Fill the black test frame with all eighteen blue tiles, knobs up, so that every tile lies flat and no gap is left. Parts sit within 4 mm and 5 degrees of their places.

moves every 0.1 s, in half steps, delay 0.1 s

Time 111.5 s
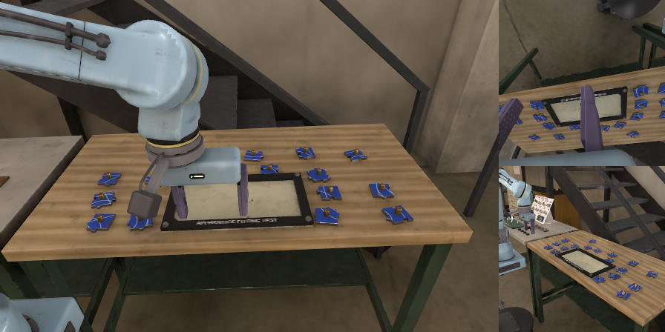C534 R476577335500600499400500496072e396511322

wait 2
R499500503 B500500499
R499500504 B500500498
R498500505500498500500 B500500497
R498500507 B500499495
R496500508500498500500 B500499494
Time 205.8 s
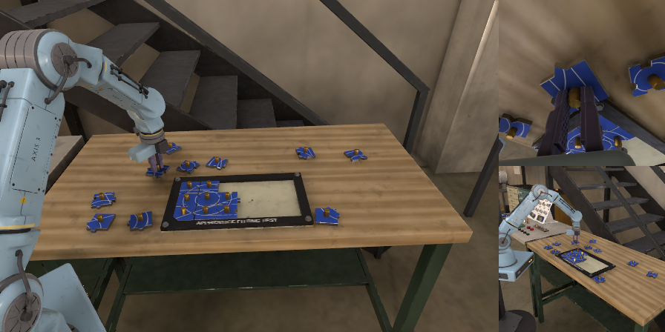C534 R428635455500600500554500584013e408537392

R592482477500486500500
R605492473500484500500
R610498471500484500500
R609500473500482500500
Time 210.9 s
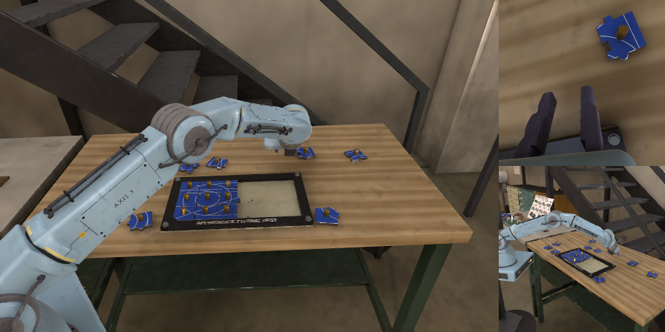C534 R530635473512573567598500482030e466574387

R559516531524552490500
R541516522516536492500
R523514513511522494500
R510508505
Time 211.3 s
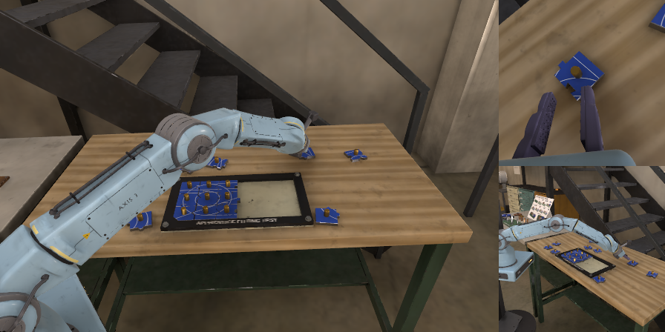C534 R541637479537561570588501453030e465579391

R503504501501502497500
hold
R500500500
hold
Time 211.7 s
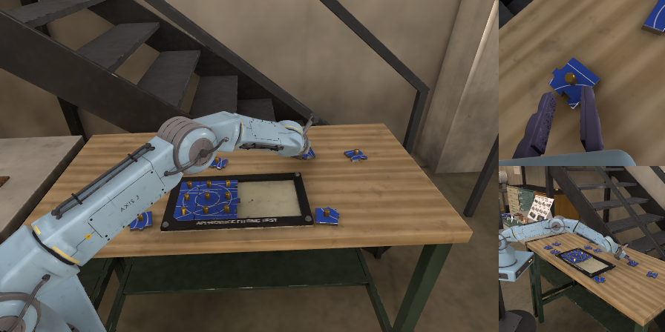C534 R542638479541559570586500449030e465580391

hold
R504510511
R508518523500502500500
R510524530
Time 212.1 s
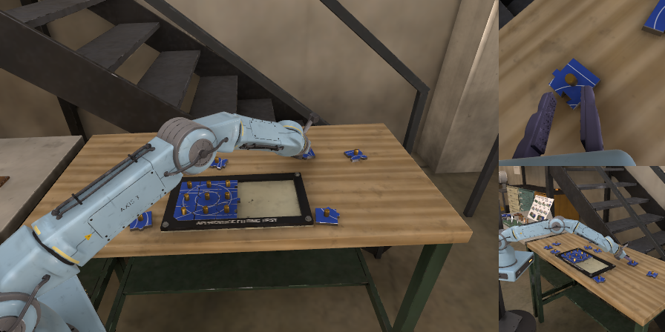C534 R543640481541559569586500449030e465585394

R512520528
R509518520
R503512516502500499470
R501504508
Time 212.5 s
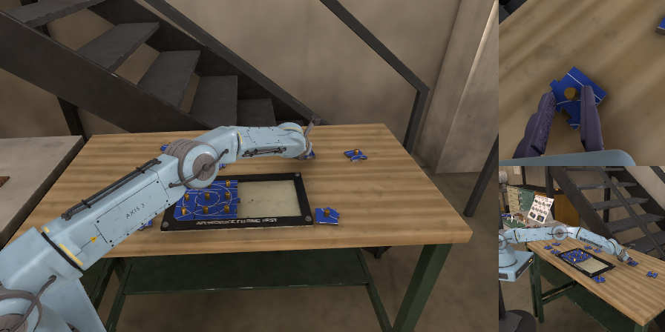C534 R544644487542559569586500448030e465598397

R501500502500500500500
hold
hold
hold
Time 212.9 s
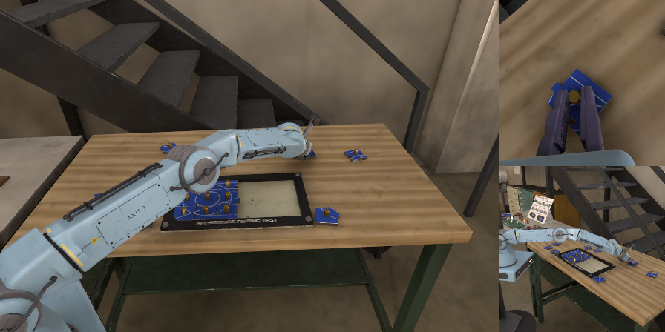C534 R544644487542559569586500448013e465598397

R502500499
R502488499
R500474500500498500500
R492454494500492500500
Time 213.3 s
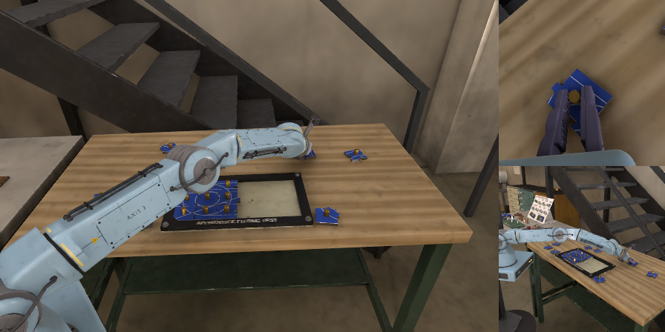C534 R545644487542559569586500448013e465598397

R482444485500486500500
R469452470500474500500
R454470465500464500500
R445476457500456500500e535424429
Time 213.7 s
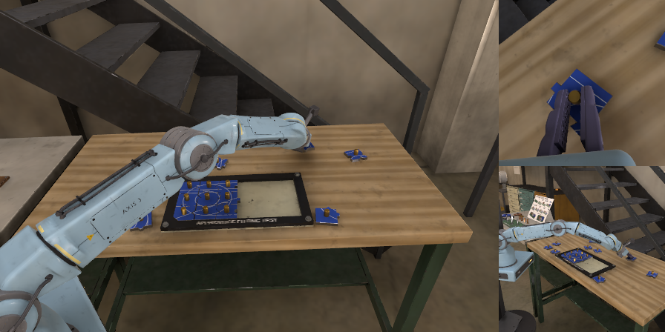C534 R540634483531559574592500462013e467579389

R433484447500446500500e541440421
R423492435502434499500
R412496427502426499500
R400498418500418500500
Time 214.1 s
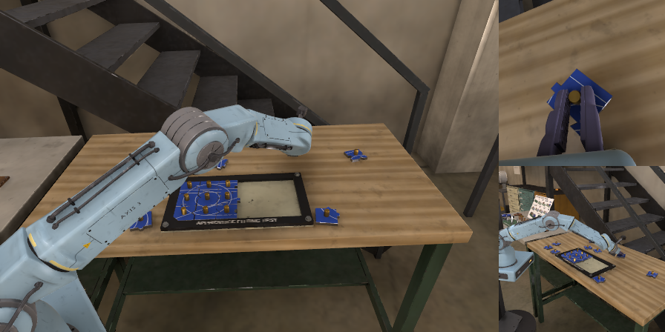C534 R527631472503559581600499496013e473570376

R396498413498414501500
R398500412498416501500
R412502422500426500500
R427504436501440502500
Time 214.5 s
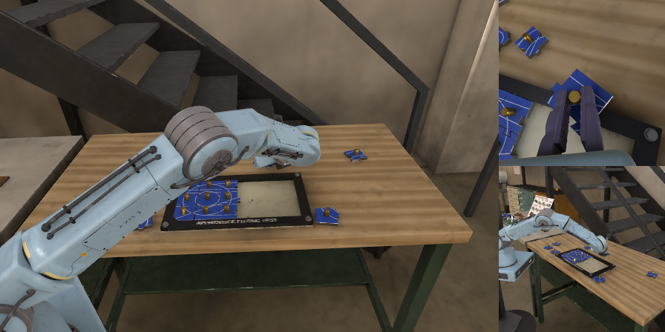C534 R505631453456560567583499555013e478565365

R449516456499458503500
R473528476498476501500
R490532489
R499528496
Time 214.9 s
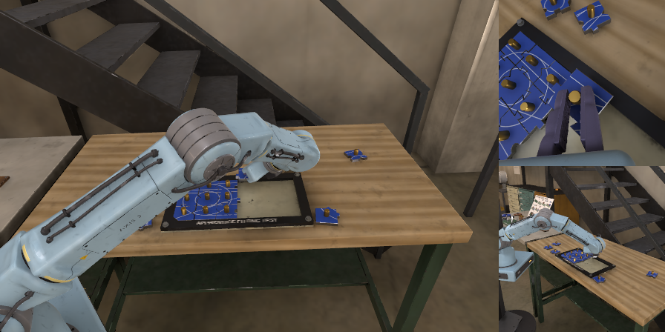C534 R494634443436559549561500579013e479566363

R499516498
R500506500
hold
hold
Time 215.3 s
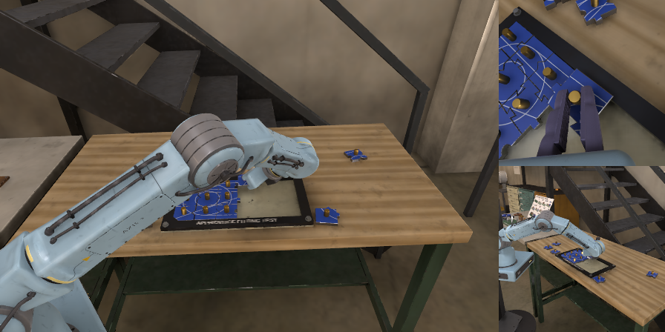C534 R494638443436560548560500580013e480568364

hold
R499502498500504500500
R499504496500506500500
R499506496
R502508499
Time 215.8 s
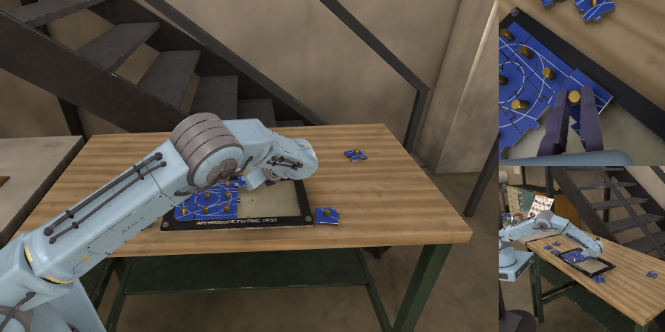C534 R493639442437560550562500578013e480567363

R500510500
R500508500
R500508500
R500510500
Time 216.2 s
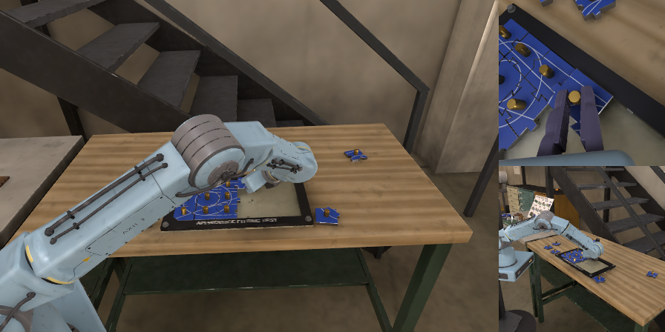C534 R493641442437560550562500578013e480568363

R500510500
R500508500
hold
hold
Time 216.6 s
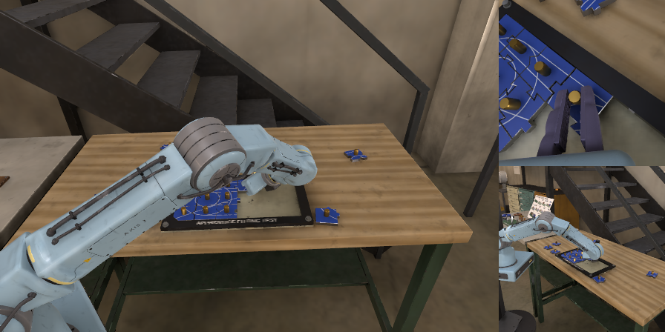C534 R493643442437559550562500578013e481570363

R500502500500500500515
R500502500500500500508
R500502500
hold
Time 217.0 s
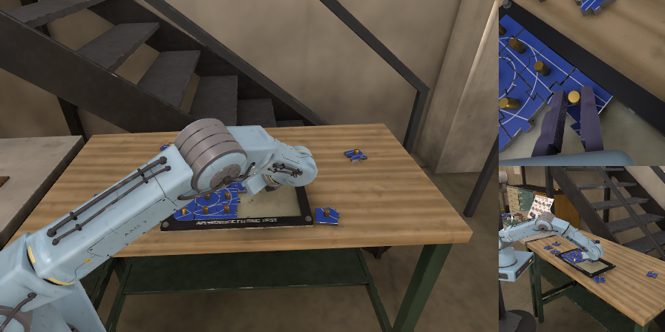C534 R493643442437559550562500578021e481570363

R500498500498500501509
R503486501
R503474503
R501464502
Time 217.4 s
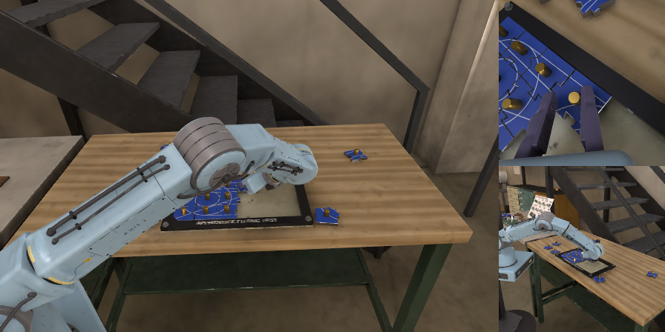C534 R494640443437559550562501578030e480569364

R494462500500498500500
R481472500499492498500
R461486498498484494500
R432496498495472491500
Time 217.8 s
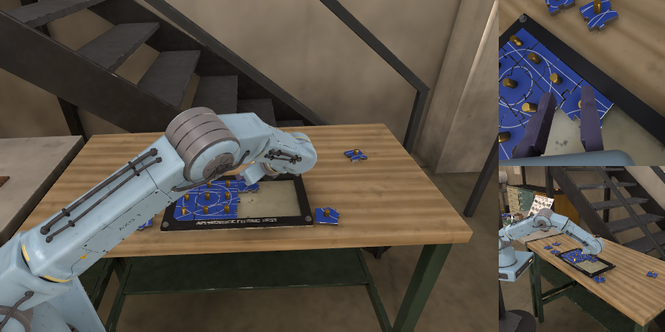C534 R490635443435561545557500582030e477564364

R408500496494462487500
R389502496493454485500e461464528
R381500492492450484500e456464532
R377500491494446483500
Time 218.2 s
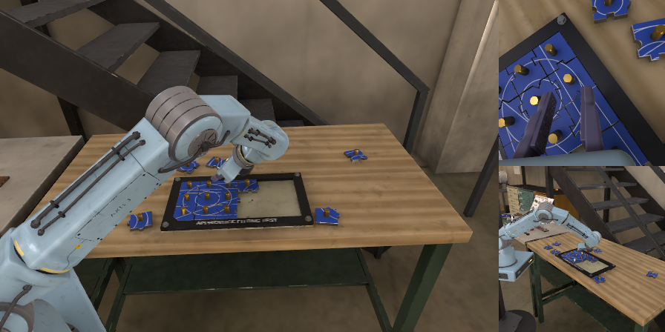C534 R470635441431568524533500594030e471558368

R375500492496446482500
R377500491498448482500
R379500491500448481500
R377500491502446480500
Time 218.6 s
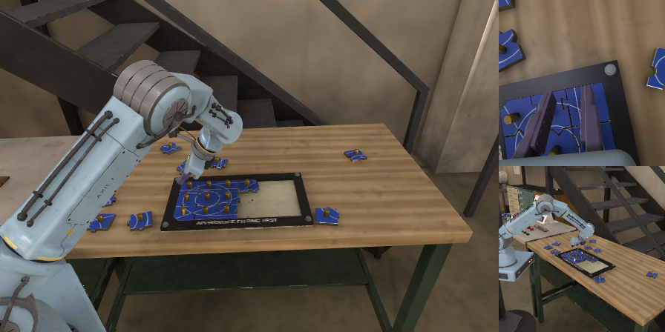C534 R443635439437578496493500600030e459550376

R379502493504448482500
R380500490505448484500
R377500491507448485500
R383506491509450484500
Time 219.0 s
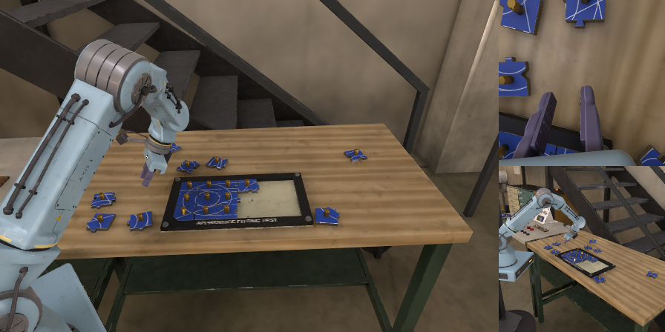C534 R416635437454586476454500589030e442543383

R391510491510452486500e435490526
R406516492509460489500
R428518493506470492500
R456516496505482496500
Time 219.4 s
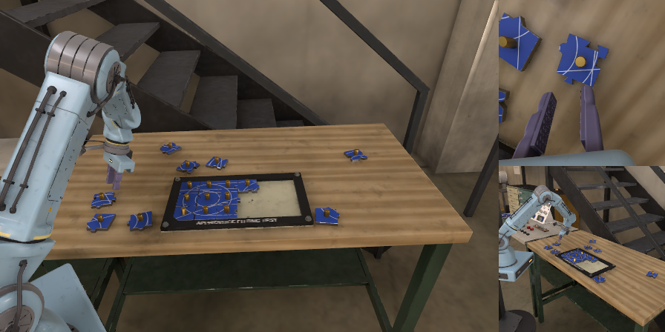C534 R393638435473591470426500567030e425540390

R481512500504492499500
R496506499500498500500
hold
hold
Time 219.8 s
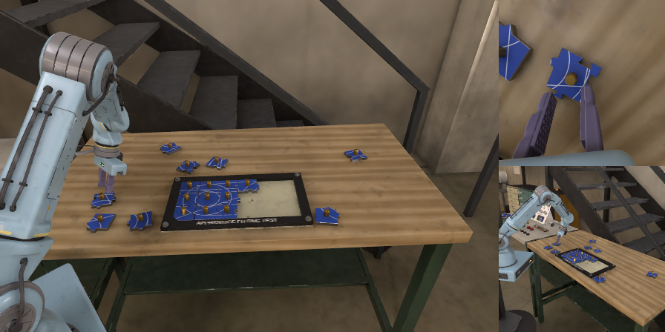C534 R390640435475592470423500564030e424541391

R500500500
R497506497
R495512491
R494518487
R495520485
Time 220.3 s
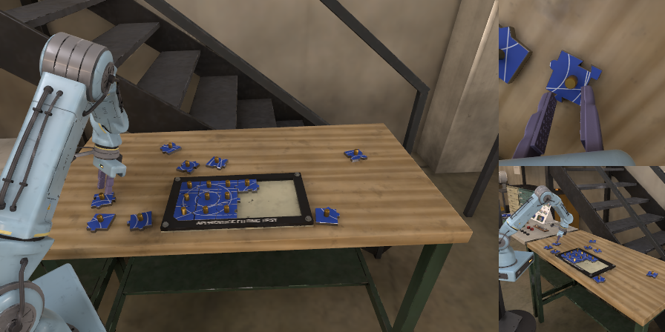C534 R389641434475592470423500564030e424541391

R495518487
R499512490500500500470
hold
hold
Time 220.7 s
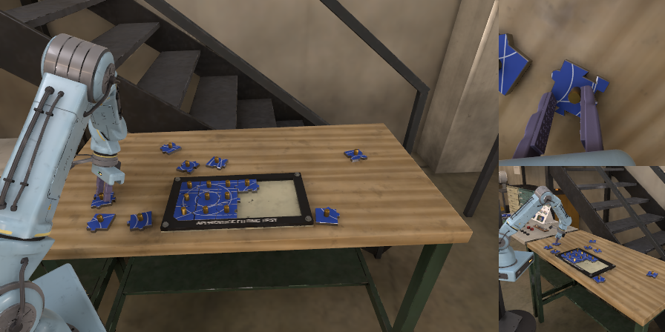C534 R388645431475592470423500564030e424541392

hold
hold
hold
R500498500
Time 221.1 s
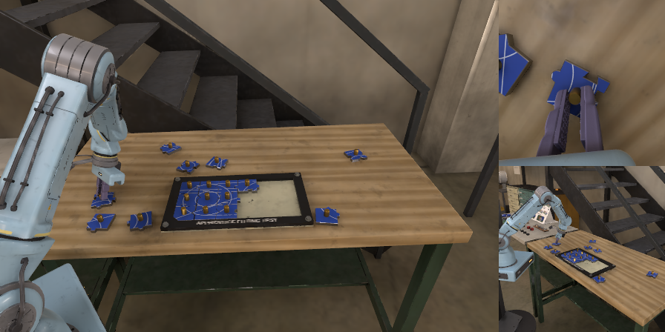C534 R389645431475592470423500564013e424541392

R500486500
R502472499
R509458497500496500500
R522448497500492500500
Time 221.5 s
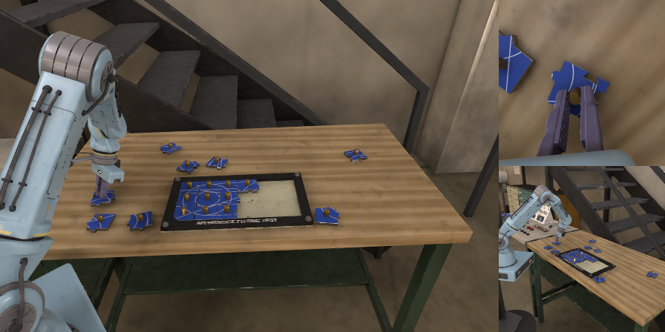C534 R389641431475592470423500564013e424539389

R547452490500486500500
R575464485500480500500
R599482479500474500500
R612494477500470500500
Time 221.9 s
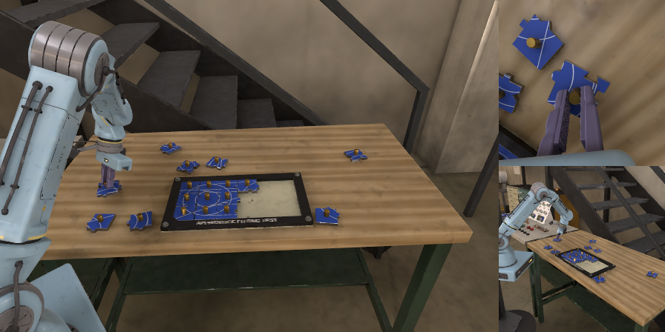C534 R399632429478592468417500556013e427535384

R618500475499468498500
R620502474499466498500e547504476
R618500475500468500500
R622500473502468499500
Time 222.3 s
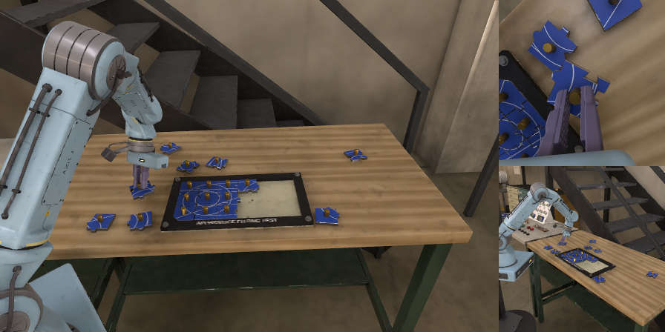C534 R427632423487592463405500532013e439535377

R620500474501468497500
R620500474499466498500
R623500475499466498500
R621500476502468499500
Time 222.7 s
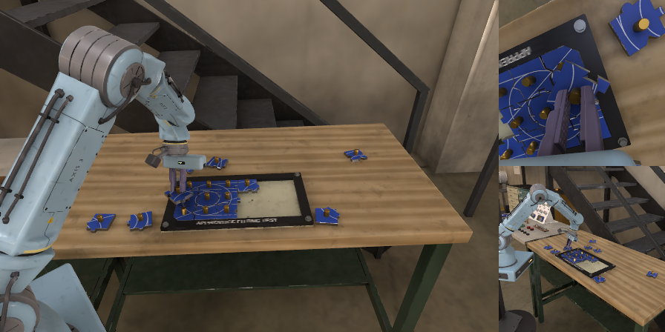C534 R454632417497592461400500507013e447536372

R621500476502468499500
R620500474499468498500
R623498475499466498500
R623500475501466497500e543520477
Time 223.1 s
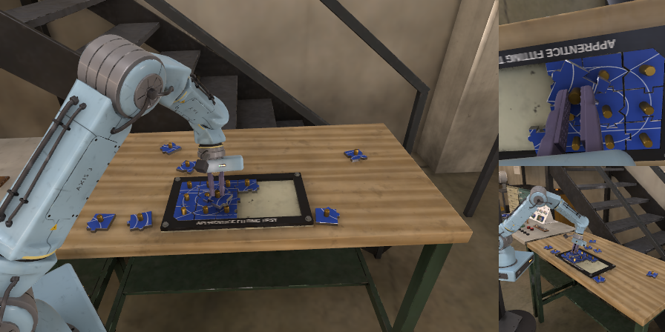C534 R477632412505592461401500486013e452539369

R621500476502468499500
R623500475502466499500
R621498476501466497500
R623498475501466497500
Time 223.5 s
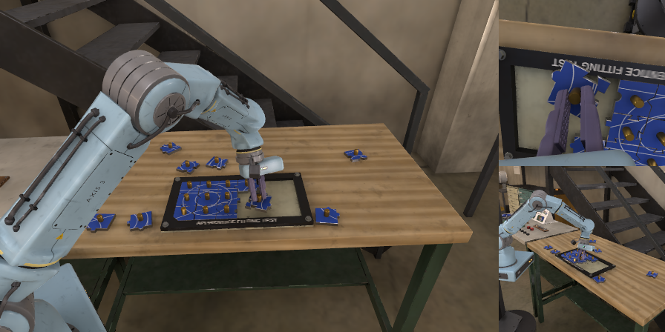C534 R507632406516592464409499458013e464545363

R621500476501468497500
R621500476501468497500
R623498475502468499500
R623498475502468499500
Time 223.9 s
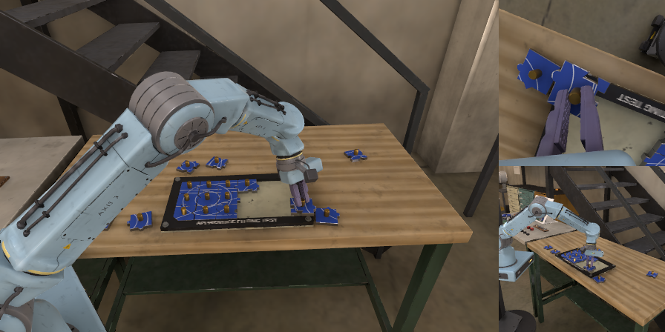C534 R530632401523592468420500440013e471551360

R623500475501468497500
R617500477501468497500
R599502481501472497500
R576508487501480497500
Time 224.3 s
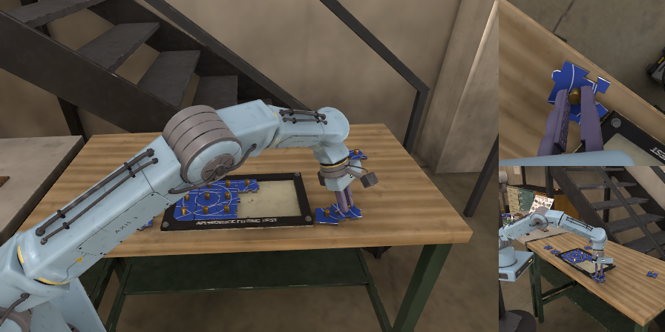C534 R556632396530592475437499423013e481564358

R547522495501488497500
R521536499500494500500
R507536502
R501528504
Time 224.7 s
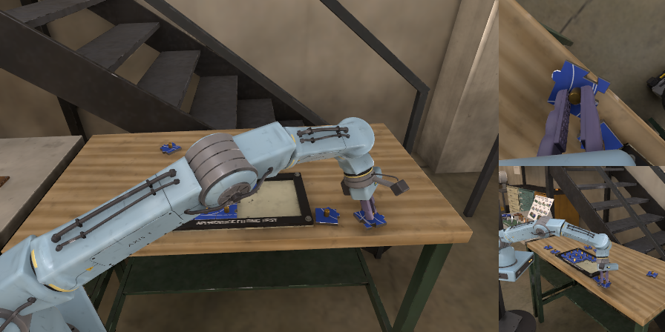C534 R568637393532592478445499416013e486575358

R499514503
hold
hold
hold
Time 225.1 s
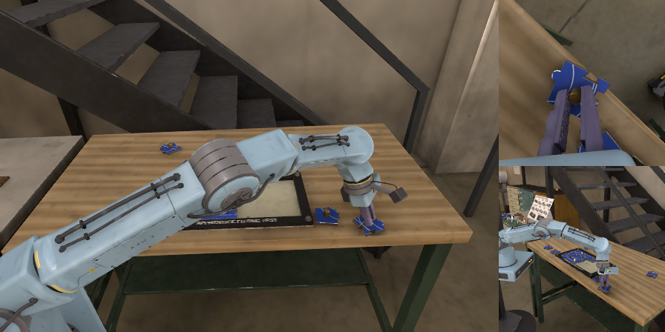C534 R568641394532592478445499416013e486577359

R499500498501498497500e506496487
R501502496e504494486
R501504496
R499506498
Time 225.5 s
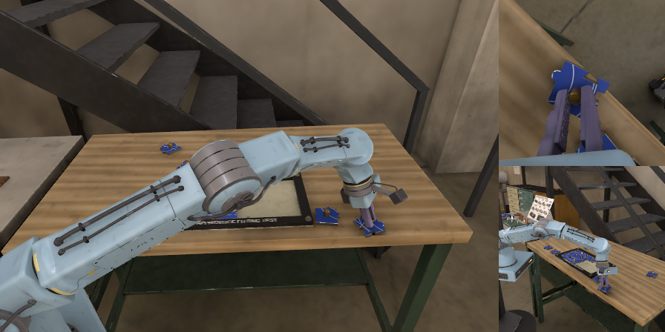C534 R568642393533592479446500416013e487576357

R499510498
R499510498
R501510502
R500508500
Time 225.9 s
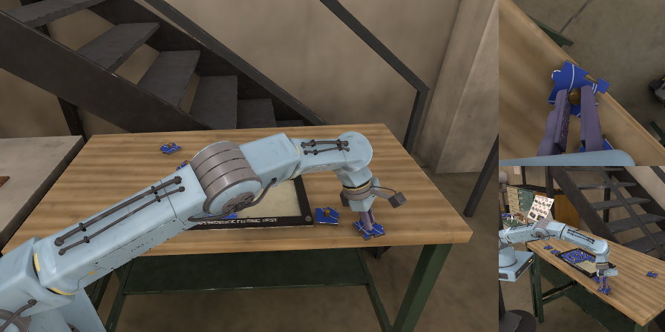C534 R568644393533592479446500416013e487577357

R500506500
hold
hold
R500498500
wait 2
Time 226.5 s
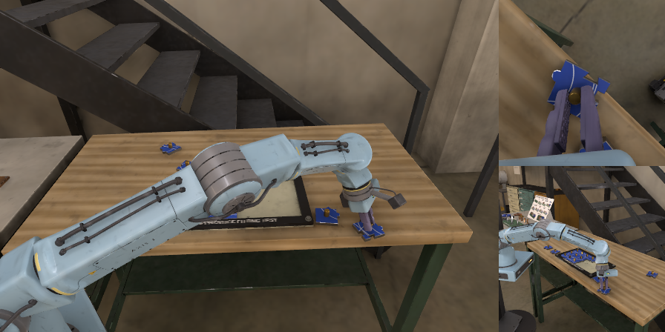C534 R568644393533592479446500416013e487577357

hold
R500500500500500500514
R500500500500500500508
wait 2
R500498500500500500509
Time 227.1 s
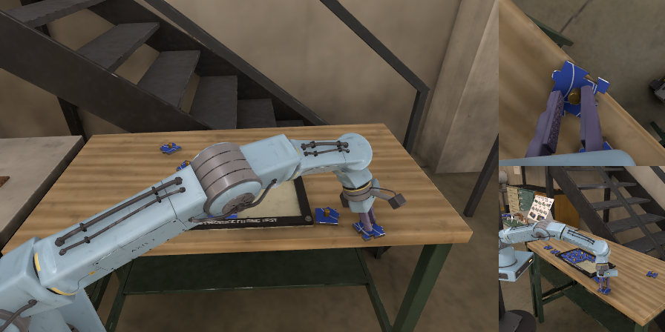C534 R568644393533592479446500416021e487577357

R497490499
R496476495
R496456493
R493438485
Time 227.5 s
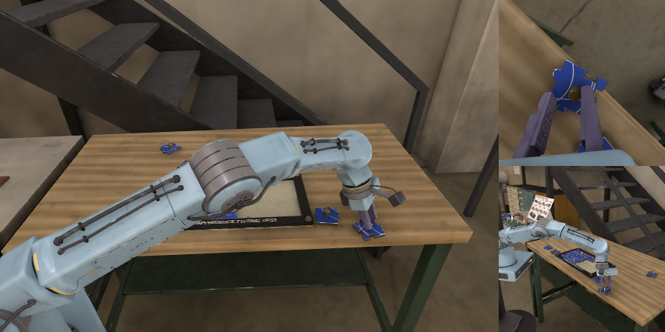C534 R568642393533592479446500416030e487575356

R483424470
R476424455
R476440453
R481462462
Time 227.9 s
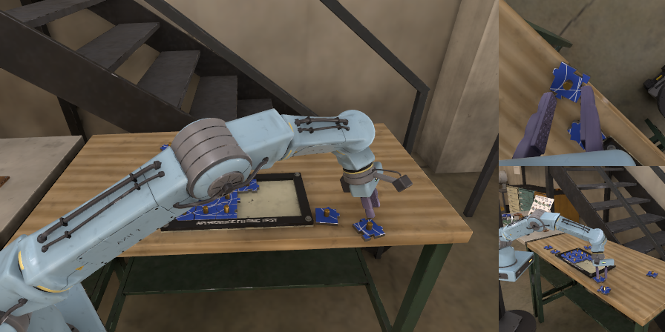C534 R564625385534592479446501416030e481559348

R488482479
hold
hold
R502500499
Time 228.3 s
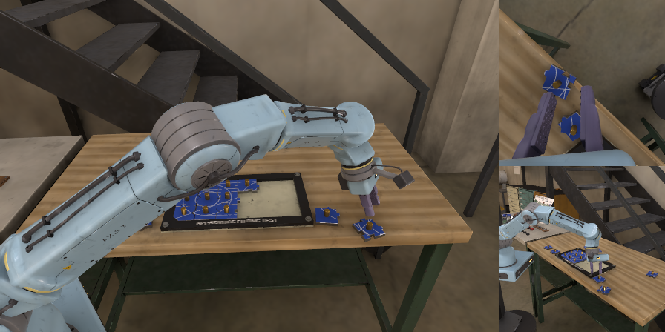C534 R562621381533592479446500416030e480555346

R502500499500498500500
hold
R504500499499500498500
R508502497501500496500
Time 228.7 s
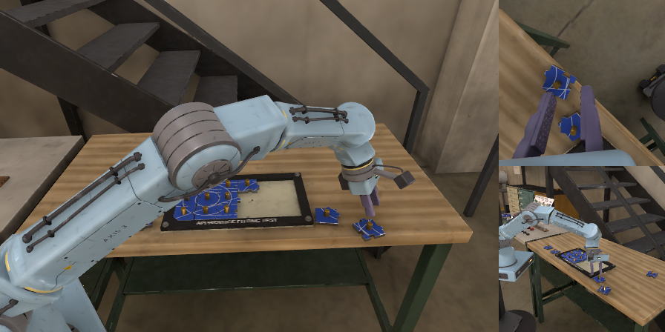C534 R562621381533592479447500415030e480556345

R509504497501498496500
R513504495502498493500
R518504496501498491500
R520504495502498489500
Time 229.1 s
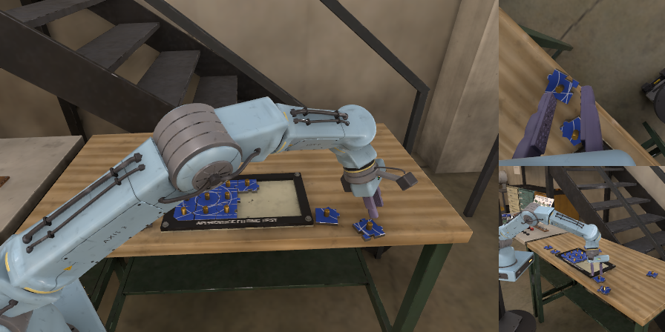C534 R565622380538590480448503415030e480556345

R521504495502498489500
R523504494504496486500
R526506495504496486500e499498498
R528504495506496485500e500498500
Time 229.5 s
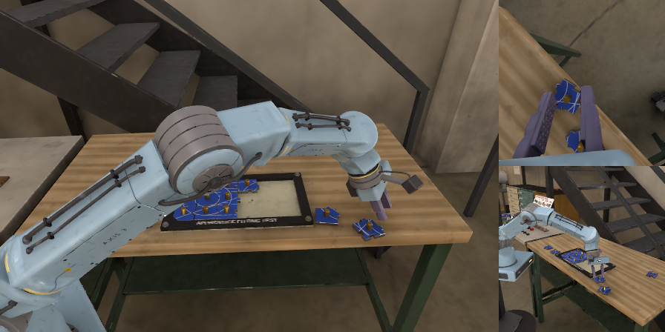C534 R569623379545587483450509414030e481556344

R528504497507494483500e501498496
R530506494507492483500e500500494
R528504497507492483500e500500494
R527504499509492482500e502498493
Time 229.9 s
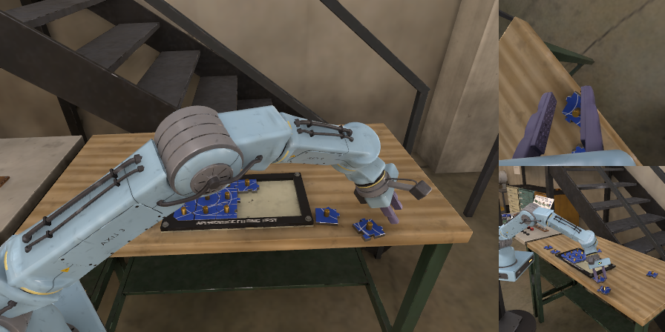C534 R576624378557581490456520412030e481556343

R527504497511492483500e502498493
R525506498512490485500e502500495
R522506501514488485500
R520504502514488485500
